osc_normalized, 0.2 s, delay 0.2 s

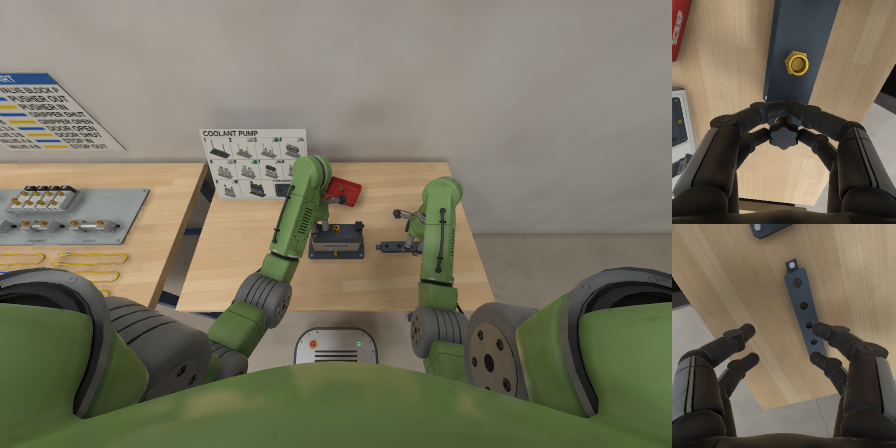R 428 -253 164, 0 1 -100, 95 -31 0, 59, tips 19 -38 147, 18 37 147, -18 38 146, -18 -38 147. L 476 56 184, 0 0 -100, -98 -17 0, 0, tips 18 10 142, 18 -3 140, -18 -23 146, -18 23 146. Base. Head 0 60. Camera 100 -1 842, 50 0 -87, 0 -100 0

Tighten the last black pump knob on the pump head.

[0.000, 0.000, 0.000, 0.000, 0.000, 0.000, 0.06, 0.000, 0.000, 0.000, 0.000, 0.000, 0.000, 0.000, 0.000, 0.000, 0.000, 0.000, 0.000, -0.017, 0.000, 0.000, 0.000, 0.001, -0.264, 0.96, 0.000, 0.006, 0.001, 0.000, -0.009, 0.003, 0.000, -0.010, 0.003, 0.000, 0.010, 0.000, 0.000, 0.000, 0.000, 0.000, 0.000]
